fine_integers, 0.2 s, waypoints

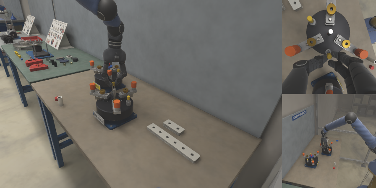R 584 -736 156, -6 5 -100, -38 92 7, 3, tips 0 -15 176, 15 14 179, -15 7 177. Base. Camera -199 -1002 540, 87 13 -48, 18 -98 5
58359,-73604,15650,5974,-30330,-946,308,0,-1481,17594,1517,1429,17883,-1517,726,17669,0,0,0

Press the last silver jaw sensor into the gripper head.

58509,-73520,15183,5980,-30345,-942,0,0,-1074,17443,1517,668,17612,-1517,763,17684,-3,-10,-6
